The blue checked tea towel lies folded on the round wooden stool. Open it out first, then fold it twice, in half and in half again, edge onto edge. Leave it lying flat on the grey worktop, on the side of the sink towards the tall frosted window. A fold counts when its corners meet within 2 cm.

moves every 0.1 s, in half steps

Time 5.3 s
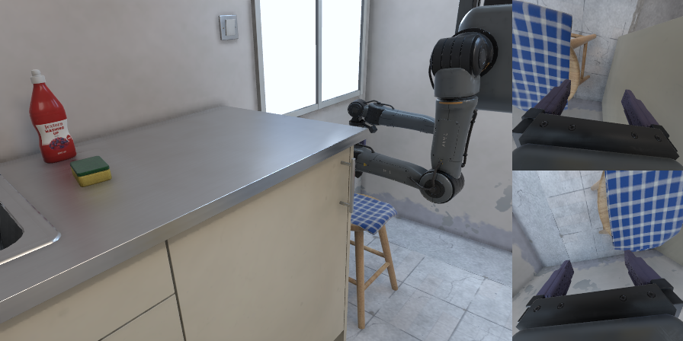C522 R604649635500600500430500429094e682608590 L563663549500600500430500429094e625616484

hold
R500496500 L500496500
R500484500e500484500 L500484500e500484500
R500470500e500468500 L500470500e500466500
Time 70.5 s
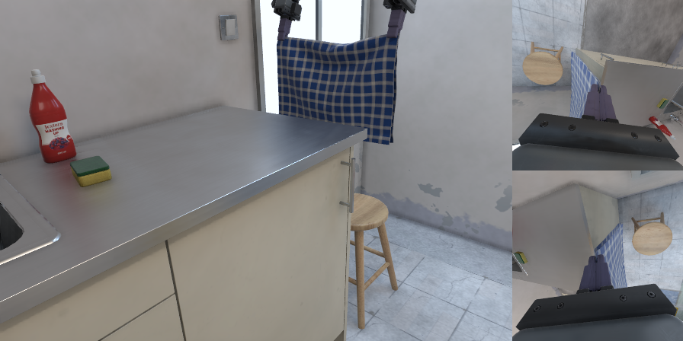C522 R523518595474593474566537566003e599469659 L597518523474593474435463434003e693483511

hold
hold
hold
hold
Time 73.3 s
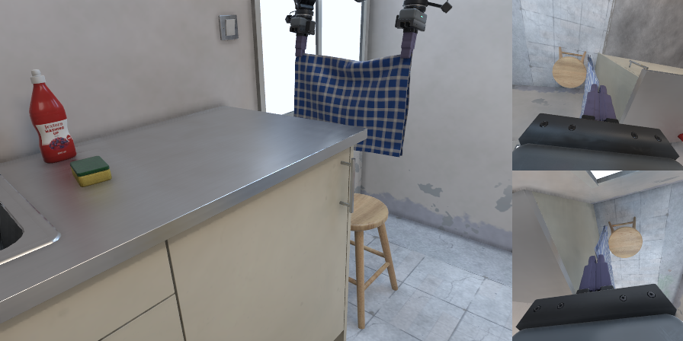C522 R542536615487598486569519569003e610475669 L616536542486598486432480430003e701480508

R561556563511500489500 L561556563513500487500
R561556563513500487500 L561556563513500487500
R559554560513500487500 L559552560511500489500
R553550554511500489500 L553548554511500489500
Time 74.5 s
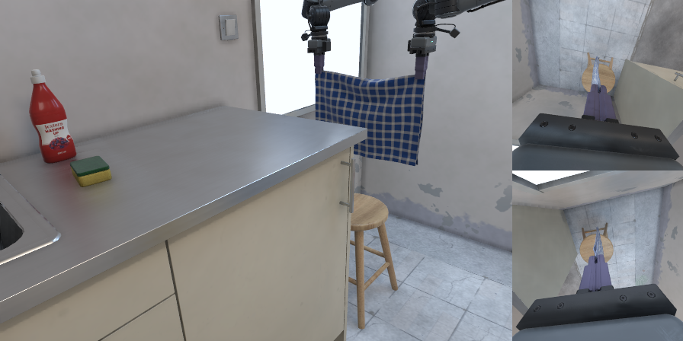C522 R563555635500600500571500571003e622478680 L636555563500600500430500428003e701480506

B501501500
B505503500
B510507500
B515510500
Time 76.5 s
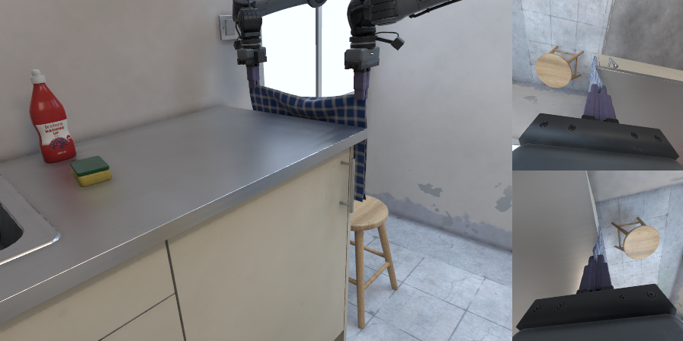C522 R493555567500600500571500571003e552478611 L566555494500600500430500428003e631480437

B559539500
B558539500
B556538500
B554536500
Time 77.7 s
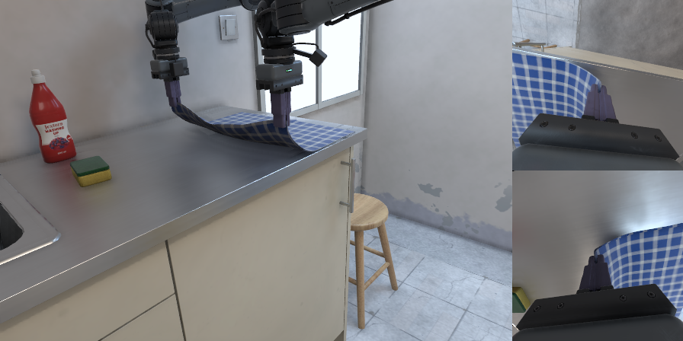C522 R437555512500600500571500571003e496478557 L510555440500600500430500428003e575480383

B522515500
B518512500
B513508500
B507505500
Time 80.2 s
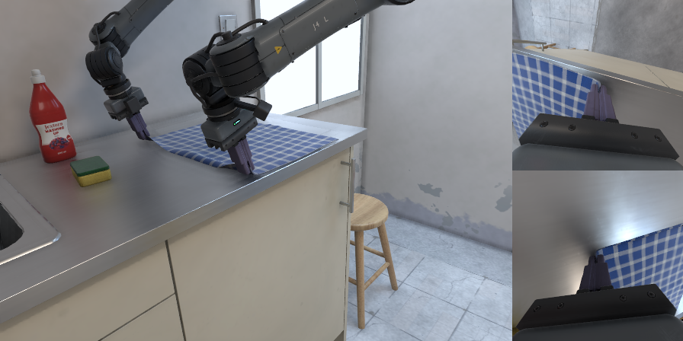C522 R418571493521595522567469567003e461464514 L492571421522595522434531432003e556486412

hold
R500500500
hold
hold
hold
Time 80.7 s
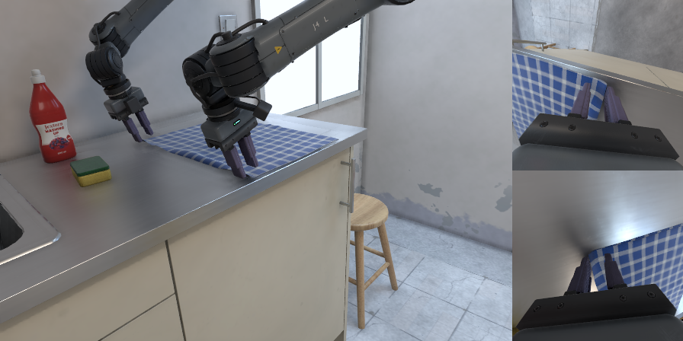C522 R418571493521595522567469567028e461464514 L492571421522595522434531432028e556486412

hold
hold
R490486490496500504500 L490484490494500506500
R480472480490500510513 L480470480490500510513
R482462481487500513500 L482460481487500513500
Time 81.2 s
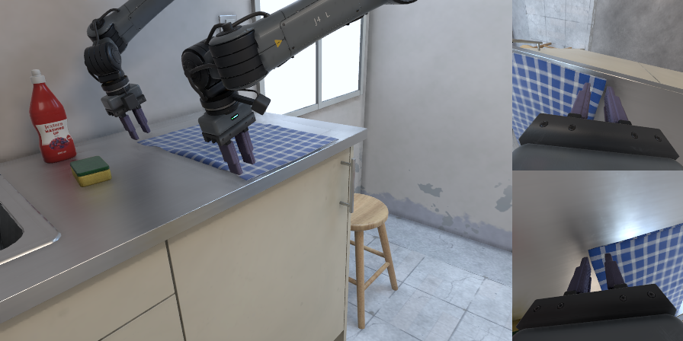C522 R416568491518597518568474568028e462466517 L490568419518597518432526431028e558486411

R492454489484500513540 L489454491484500515540
R503446500481500515500 L501446501481500518500
R508440509481500518540 L507440507481500518532
R511448511484500515529 L510448510486500517500
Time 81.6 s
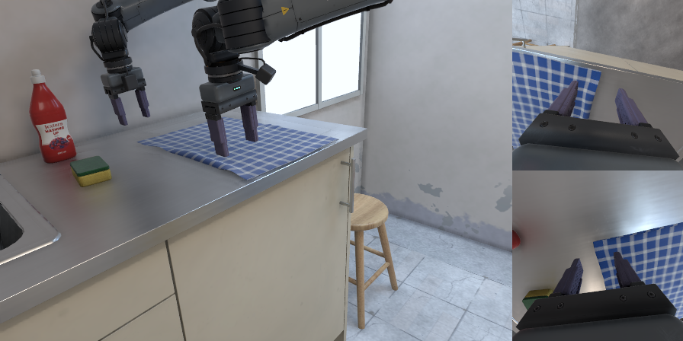C522 R416556491505600506570492571065e470472532 L489556418505600505430507429077e568484401

R506462509489500511500 L507464507490500513500
R501480501 L504482501
R501496501497500500500
hold
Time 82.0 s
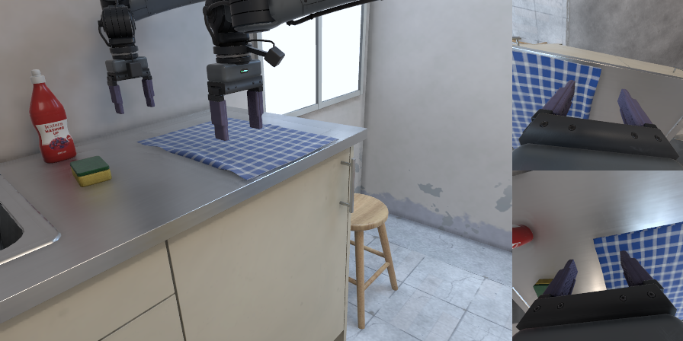C522 R416551492500600500570500571080e474474537 L490551419500600500430500429080e571483393

hold
R499500499
hold
B499501498
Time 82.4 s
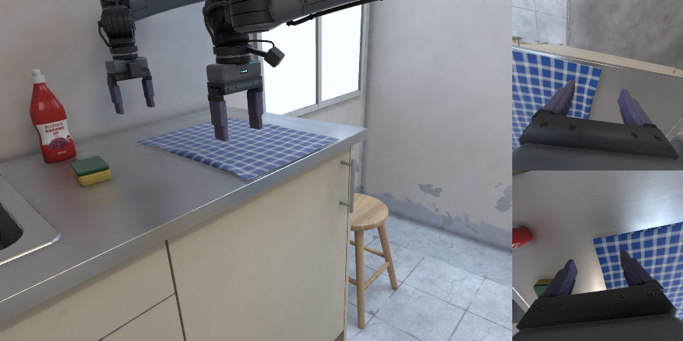C522 R416551492501600500571500571080e474474537 L490551419500600500430500429080e571483393

B497503491
B494507481
B492511470
B489515461
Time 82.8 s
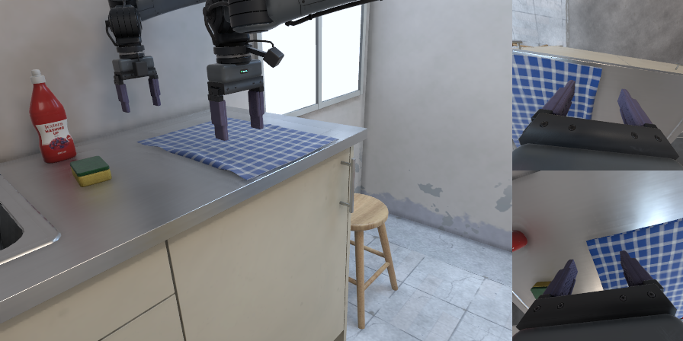C522 R421551496501600500574500567080e481474538 L490551420500600501426500433080e569483389

B487519452
B485522445
R501500499 B483524438
B482527432
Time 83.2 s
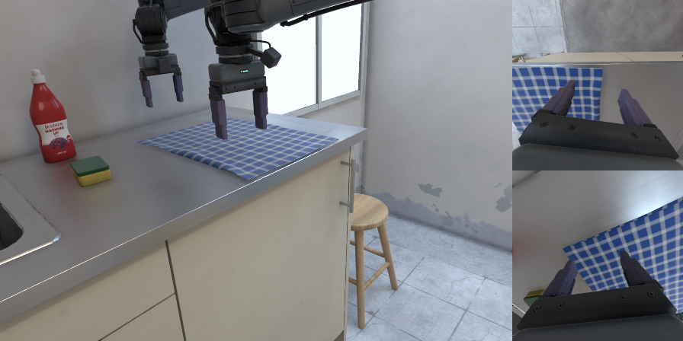C522 R435551507501600500584500554080e502474539 L491551420500600500416500446080e564483377

B481529427
B480530425
B479530423
B479531422
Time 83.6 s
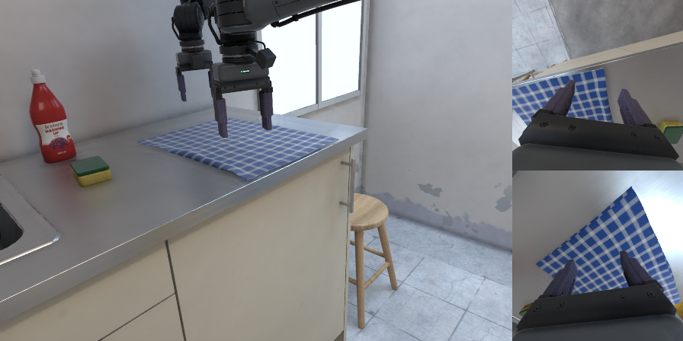C522 R459551518500600500595500533080e531474534 L493551421500600500406500467080e554483362

B480531422
B480530424
B481528428
B482526433
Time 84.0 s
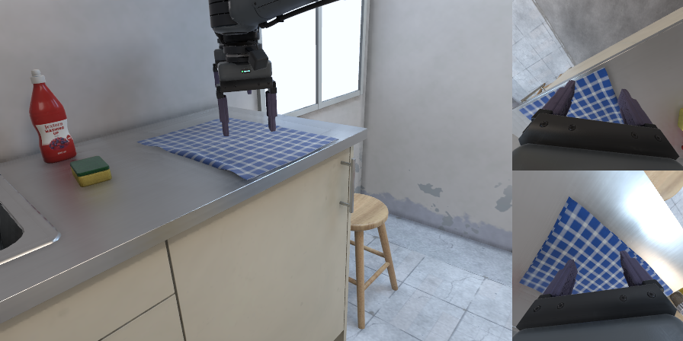C522 R484551524500600500600500510080e558474522 L495551421500600500401500490080e540483350

B484524438
B485521445
B487518453
B489515462
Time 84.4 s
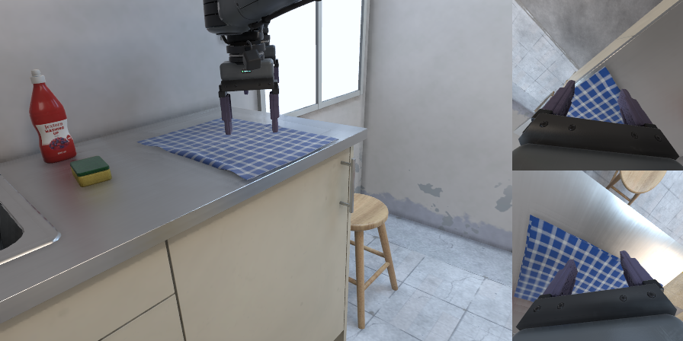C522 R504551524500600499600500492080e576474510 L496551421500600500400500507080e528483343

B492511471
B495507481
B498503491
hold
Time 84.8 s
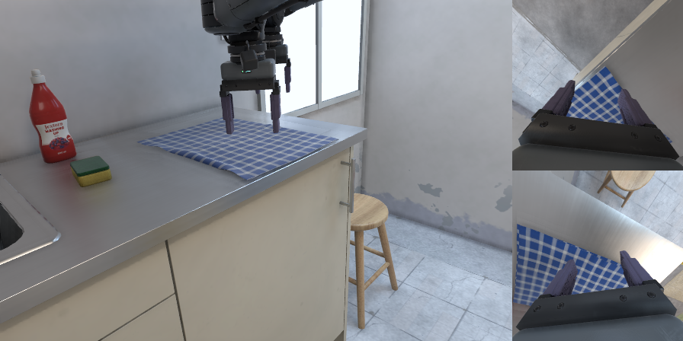C522 R511551523500600499599500486080e582474504 L497551421500600500401500513080e524483341

hold
hold
hold
R497504494500508500505 L483504517500508500505
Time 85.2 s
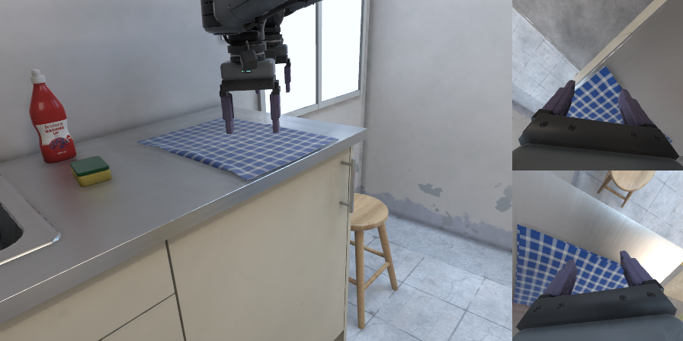C522 R510551524500600500599500486080e582474505 L497551421500600500401500513080e524483341

R495510486500516500500 L464510535500516500500
R490516479500524500500 L446516553500524500500
R490520473500532500507 L437520564500532500507
R488520470500534500500 L428520570500534500500
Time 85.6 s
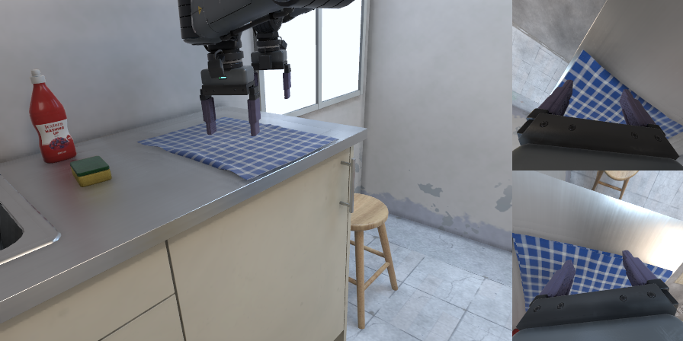C522 R509555518500600499594499465087e581476501 L484555434501600500406500534087e518487355

R488520470500534500503 L427520571499534501503
R488522470501534501500 L428520573499534501500
R489522469501534501500 L427520571500534500503
R490520470500532500500 L430520568501532501500
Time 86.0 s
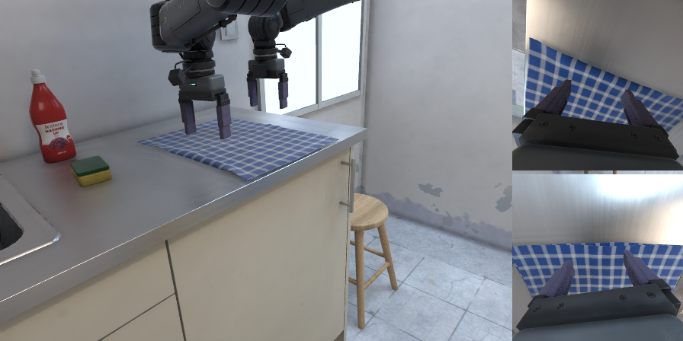C522 R506560512500600500581500442090e581479495 L468560450500600499418501557093e500487372

R489518474500530500504 L434518564501530501500
R492516480500524500500 L448514550500524500500
R495510486500516500500 L466510534500516500500
R499506490500508500500 L484506515
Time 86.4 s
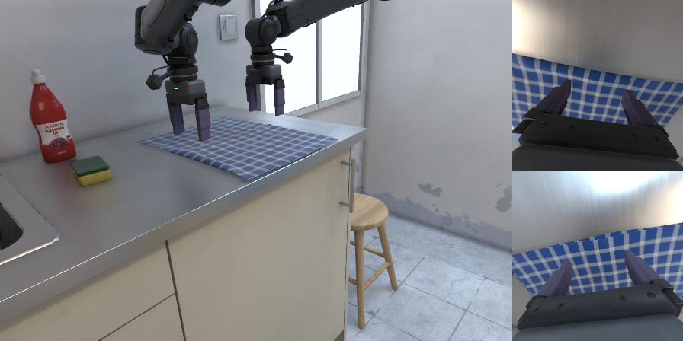C522 R504563508500600500571500430094e581481491 L458563460500600499428500570093e485482384

L496500504501502501500
hold
hold
R508520503 L506522500501500499500
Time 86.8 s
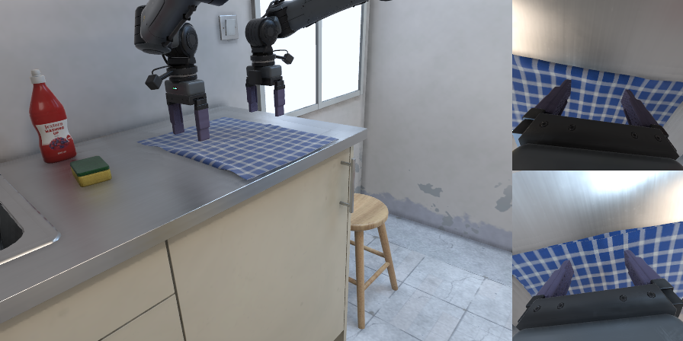C522 R504563507500600500571500429094e581481491 L458563460500600500429500570093e485482384

R516542504501502501500 L508544500
R516548504 L508548500
R507540504 L504538501500502500500
R501520504 L500522500
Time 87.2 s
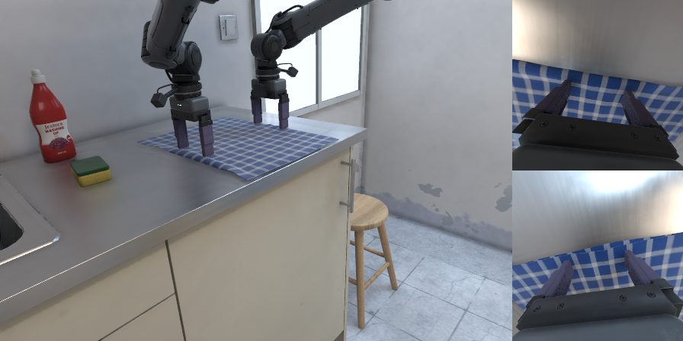C522 R507573508500600500570500429094e582480493 L459573460500600500429500571093e483481386

R500506500
R500500500
hold
L500500500
hold
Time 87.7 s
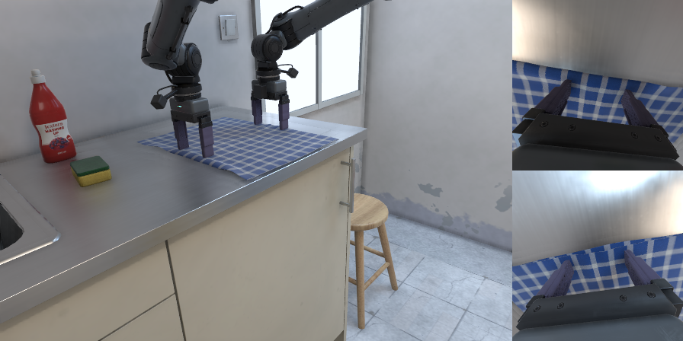C522 R507573508499600500570501429094e582480493 L459573460500600500429500571093e482480386

R500504500 L500504500
R500508500 L500508500
R499510499 L500510500
R499510499 L500510500
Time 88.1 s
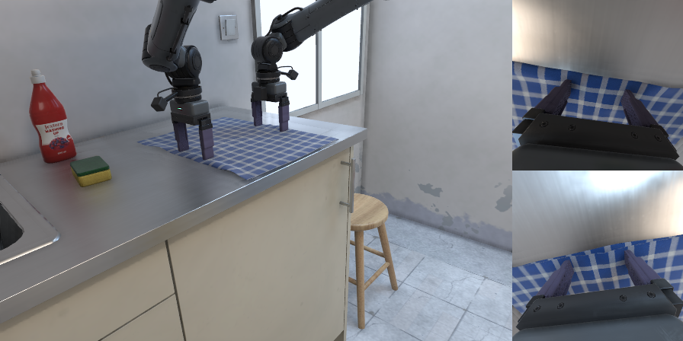C522 R507574509500600500570500429094e582480493 L459574460500600500429500571093e482480387

R500512500 L501512499
R501512499500500500500
hold
R503510497 L503510497
R504508499
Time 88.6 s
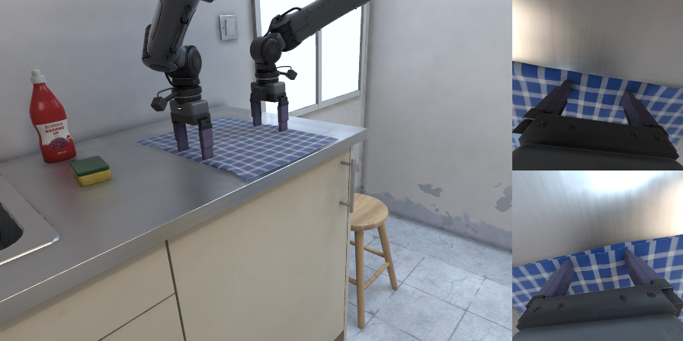C522 R507574509500600500570500429094e581480493 L459574461500600500429500571093e482480387

hold
hold
hold
hold
R503510497
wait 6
R504508499500500500490 L504508496500500500490
R504508499500500500490 L504508496500500500490
R503510497500500500490 L503510497500500500490
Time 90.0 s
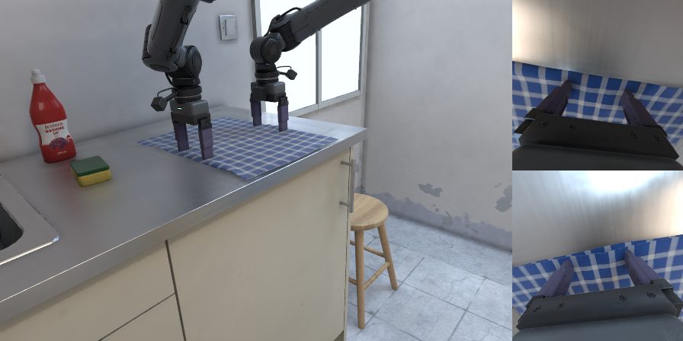C522 R507574509500600501570500429094e581480493 L459574461500600500429500571084e482480387

L503510497501498499490
R506508497499500501490 L503508494500498500490
R506508497499500501490 L503510494500500500490
R506510497500500500490 L503510494500500500490
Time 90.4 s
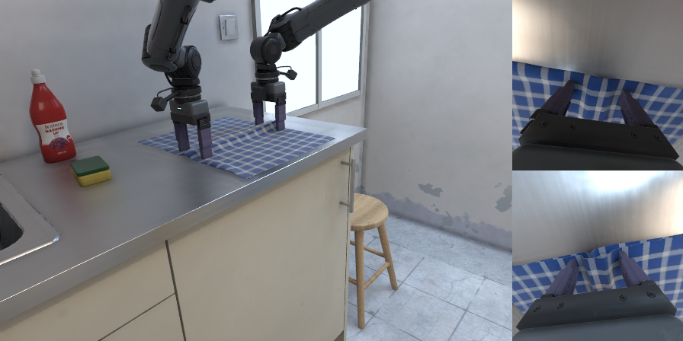C522 R506574509500600500570500429071e581480493 L459574461500600500429500571082e482480387

R506510497500500500490
R506510497500500500490 L503510494500500500490
R506510497500500500490 L504510496500500500490
R506510497500500500490 L504510496500500500490
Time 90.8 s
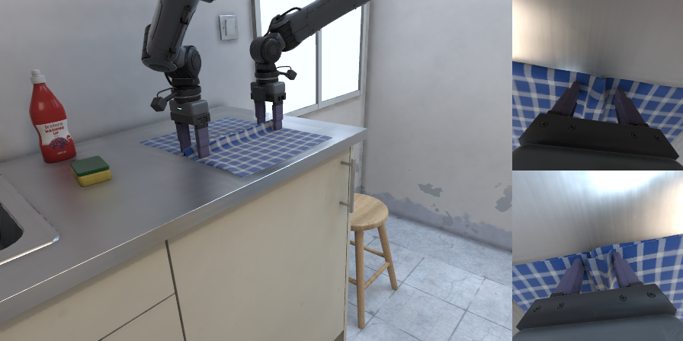C522 R506574509500600500571500429052e581480494 L459574461500600500429500571057e482480387

R506510497500500500490 L504510493500500500490
R506510497500502500490 L504510493500500500490
R506510497500502500490 L504510493500500500490
R506510497500500500490 L503510494500500500490
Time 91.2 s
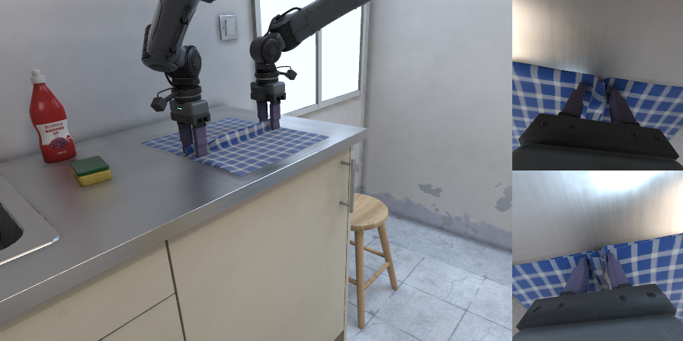C522 R506574509500600501570501429032e581480493 L459574461500600501429500571038e482480387

R506510497500500500490 L503510494499500499490
R506510497500500500490 L503510494499500499490
R507510496500500500490 L503510494500500500490
R507510496499500499490 L504510493500500500490
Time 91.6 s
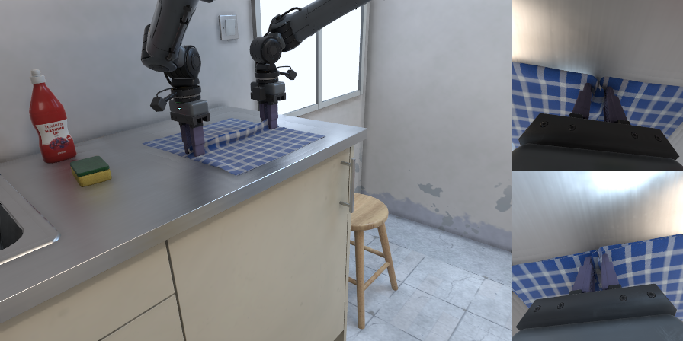C522 R506574509500600501571501429015e581480493 L459574461500600501429500571019e482480387

R506510497499500499491 L504510493500500500490
R506508497500500500493 L503510494500500500491
R506508497500500500493 L503510494497500500492
R504510499500502500494 L503510494497500500495
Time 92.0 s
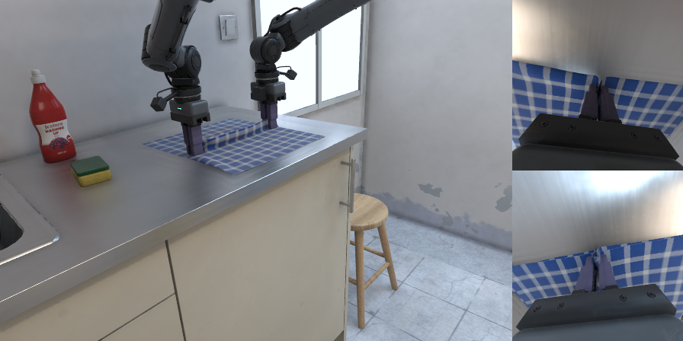C522 R506574509500600501571500429012e581480493 L459574461500600500430500571006e482480387

R504510499499502501494 L503510494500498500500
hold
R506508497500500500500
hold
